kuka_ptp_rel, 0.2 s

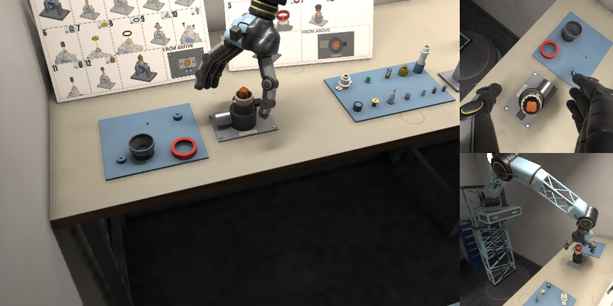R joints 16 66 34 77 -7 57 -27, 790 169 104, -25 40 -88, 81 58 3, 136, tips 0 -81 177, 30 78 178, 0 78 179, -30 78 179. Torso joints 655. Base. Camera 87 403 693, 66 -21 -73, -30 -95 0

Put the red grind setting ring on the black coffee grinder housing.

PTP_REL {A1 -4.91, A2 -0.58, A3 -0.31, A4 -1.83, A5 -6.10, A6 4.21, A7 -6.61}
GRIP(120.7)
SET_thumb({thumb_x 0.0, thumb_y 3.0, thumb_z 0.2})
SET_index({index_x 0.0, index_y -6.6, index_z 0.1})
SET_middle({middle_x 0.0, middle_y -6.8, middle_z 0.2})
SET_ring({ring_x 0.0, ring_y -7.0, ring_z 0.1})
